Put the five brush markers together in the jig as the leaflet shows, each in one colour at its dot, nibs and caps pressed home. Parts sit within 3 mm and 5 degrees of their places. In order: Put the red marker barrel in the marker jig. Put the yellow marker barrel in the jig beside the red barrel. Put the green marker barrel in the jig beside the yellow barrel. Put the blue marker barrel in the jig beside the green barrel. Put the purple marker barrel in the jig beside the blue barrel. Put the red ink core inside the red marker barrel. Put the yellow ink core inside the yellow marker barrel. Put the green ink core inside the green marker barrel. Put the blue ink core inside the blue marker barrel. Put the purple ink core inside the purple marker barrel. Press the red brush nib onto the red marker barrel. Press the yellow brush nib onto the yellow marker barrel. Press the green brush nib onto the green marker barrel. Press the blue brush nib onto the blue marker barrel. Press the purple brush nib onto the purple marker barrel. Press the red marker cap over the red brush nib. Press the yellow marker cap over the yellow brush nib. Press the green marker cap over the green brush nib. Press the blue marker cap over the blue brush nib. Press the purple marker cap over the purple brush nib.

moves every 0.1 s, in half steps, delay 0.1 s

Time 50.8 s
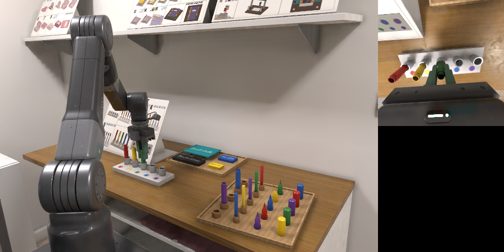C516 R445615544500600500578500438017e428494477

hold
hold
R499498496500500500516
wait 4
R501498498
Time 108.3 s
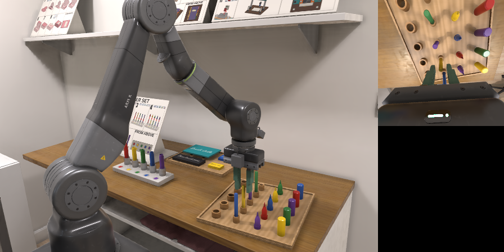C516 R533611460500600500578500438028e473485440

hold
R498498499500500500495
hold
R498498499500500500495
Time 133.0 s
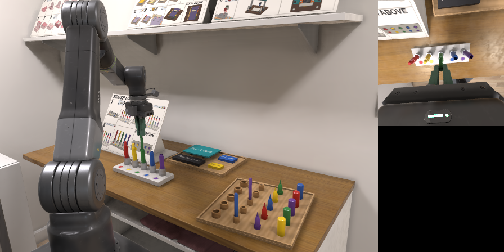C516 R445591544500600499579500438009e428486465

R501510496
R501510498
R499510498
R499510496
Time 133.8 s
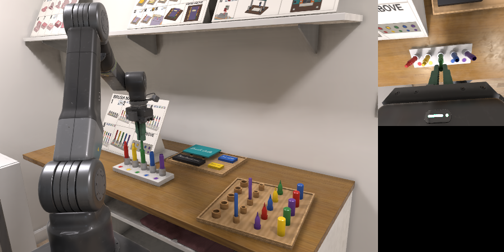C516 R445596543500600499579500438009e428487468

R501510498
R501510498
R499510498
R499510498
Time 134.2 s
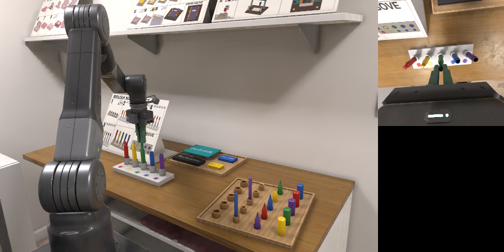C516 R445599544500600499579500438009e428488469

R501510498
R501510496
R501508496
R501508498
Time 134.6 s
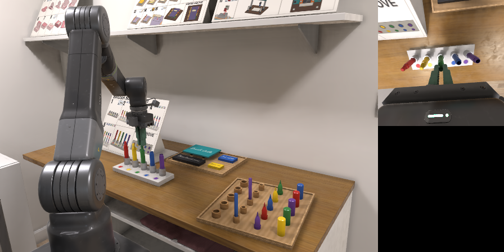C516 R445601543500600499579500438009e428489470

R501508498
R501506498
R501504498
R501504498
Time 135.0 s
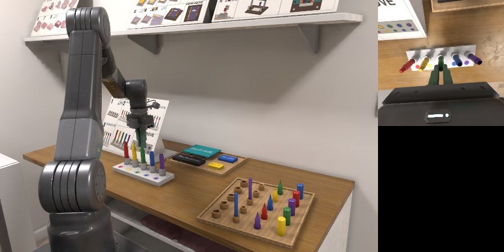C516 R445603544500600499579500438009e428490471

R501504496
hold
R501502496
hold
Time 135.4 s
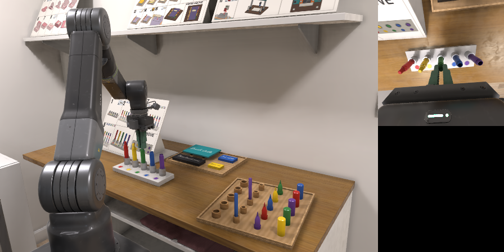C516 R445604544500600499579500438009e428490472

R499500498
R499500498
hold
R501502496
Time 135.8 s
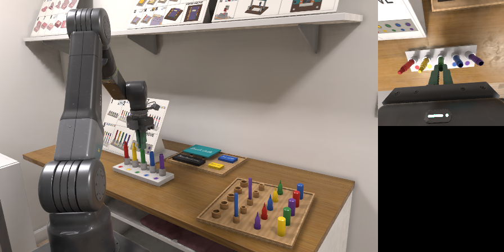C516 R445605544500600499579500438009e428490472

hold
R501498498
hold
hold
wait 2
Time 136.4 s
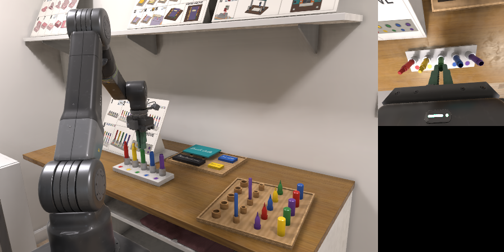C516 R445605544500600499579500438009e428490472

hold
R501498496500500500519
hold
hold
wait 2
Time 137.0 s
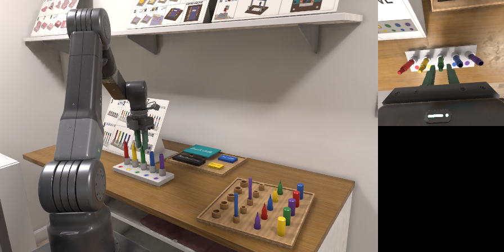C516 R445605544500600499579500438028e428490472

hold
hold
hold
R502498494
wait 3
R501490496
R503480497
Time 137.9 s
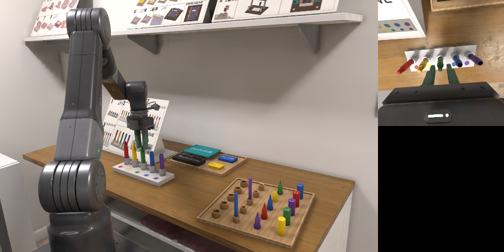C516 R445605543500600499579500438028e428490472

R504470493
R507464489
R513462481
R523466469
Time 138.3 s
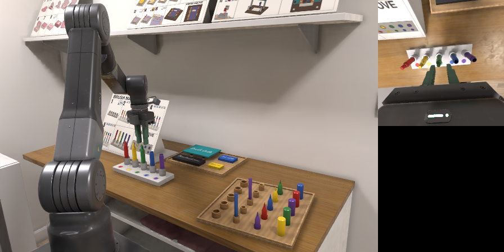C516 R446598542500600499579500438028e429488468

R535470454
R547474440
R557480426
R564488418
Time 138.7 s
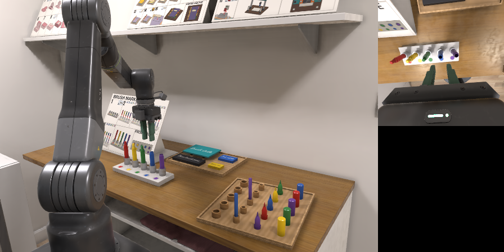C516 R455592531500600500579500438028e432483460

R567494414
R569498415
R571500416
R571498416
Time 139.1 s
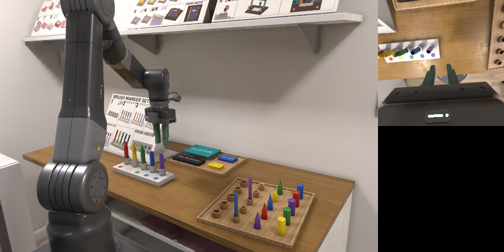C516 R470591513499600500579500438028e437478448

R571496416
R573494414
R573498414
R574502419
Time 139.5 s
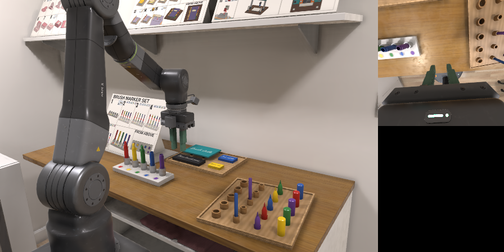C516 R486591495499600500579501438028e441475438

R574502419
R572502418
R570502417
R571504416
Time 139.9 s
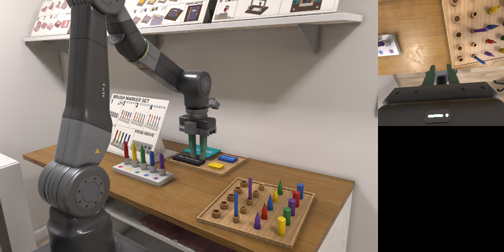C516 R502591477499600500579501438028e446474433

R569506413
R569508415
R562512426
R552516437
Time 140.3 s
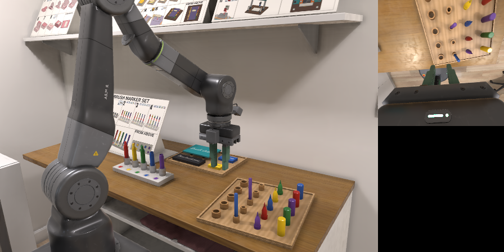C516 R517593458499600500578501438028e452475429

R540522451
R528530464
R518536480
R508540492
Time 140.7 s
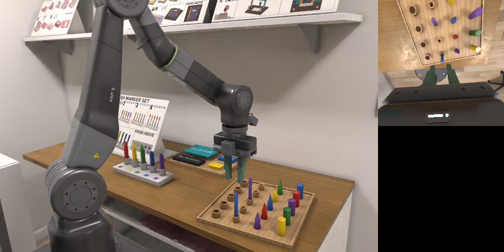C516 R525599448499600500579500438028e460477428

R502544499
R500544500
R498534499
R498522499
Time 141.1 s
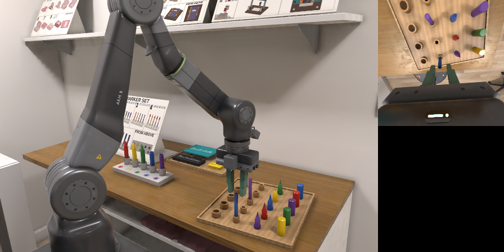C516 R526609448499600499579500438028e467480432

R498510499
hold
hold
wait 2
R496498501
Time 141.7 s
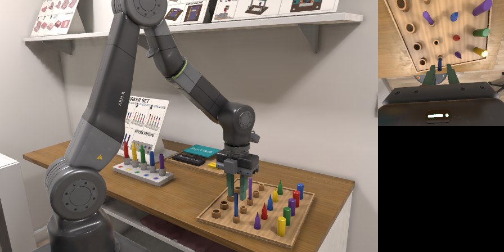C516 R526611448500600499579500438028e469481433

R495500503
hold
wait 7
R498498499500500500495
hold
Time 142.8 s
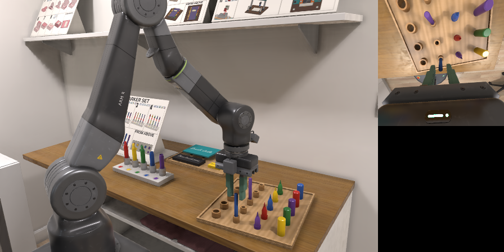C516 R526611448500600499579500438028e469481433

hold
R498500499501500498495
hold
R498498499500500500495
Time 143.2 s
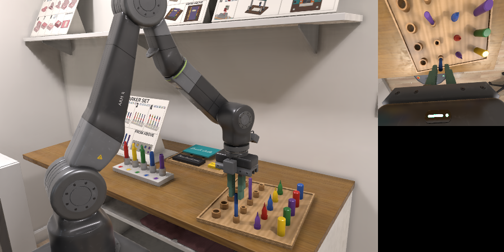C516 R526611448500600499578500438018e469481433

R498498499
R498500499500500500496
hold
R498500499500500500497
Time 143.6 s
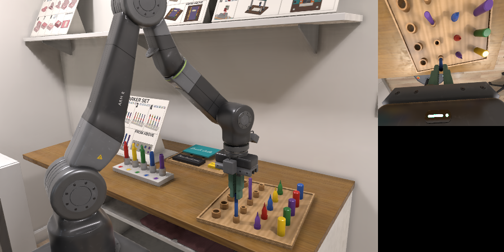C516 R526611448500600499579500438010e469481433

hold
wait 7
R498490499
R498480499
R496468499
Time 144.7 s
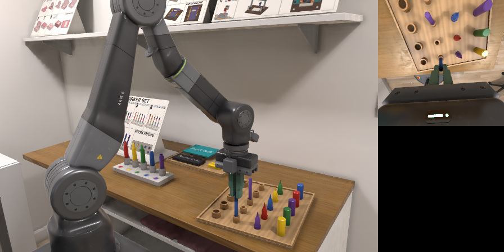C516 R526609448500600499579500438009e468481433

R496456501
R494444507
R491434512
R485434519
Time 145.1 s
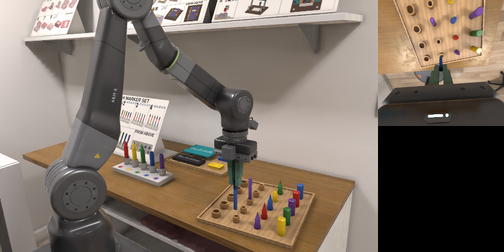C516 R525599449500600500578500438009e462478430

R478438527
R469446537
R461452545
R451458557
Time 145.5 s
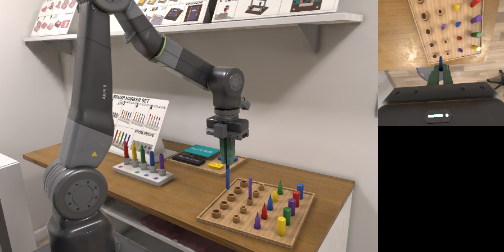C516 R520586456500600499578499438009e452474426

R442462567
R438472574
R437480578
R436488582
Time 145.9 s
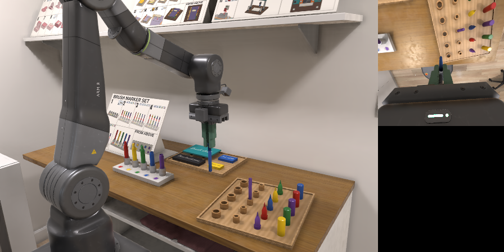C516 R507579471500600499578499438009e443472425

R434494582
R433496579
R435496578
R435496580
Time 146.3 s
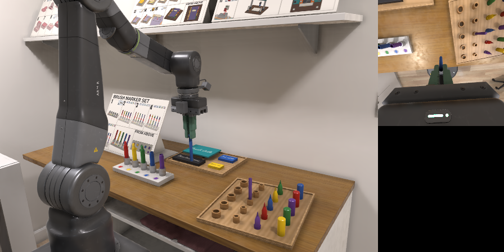C516 R493577489500600499578499438009e440473429

R432498581
R432500581
R432500583
R434500582
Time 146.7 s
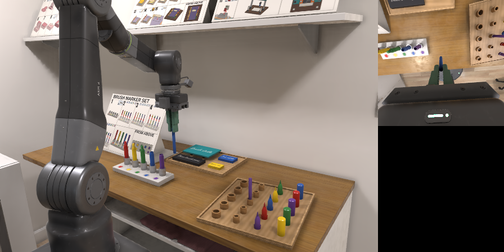C516 R478577507500600499578499438009e437474436

R435502578
R441504573
R447504566
R453508558
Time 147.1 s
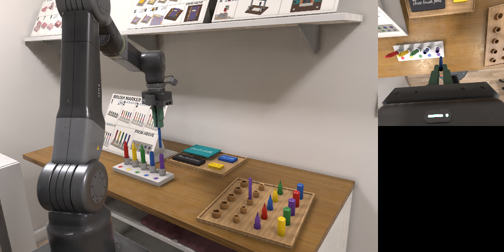C516 R464577524500600499578499438009e435477446

R460512547
R470516535
R477516525
R488516513
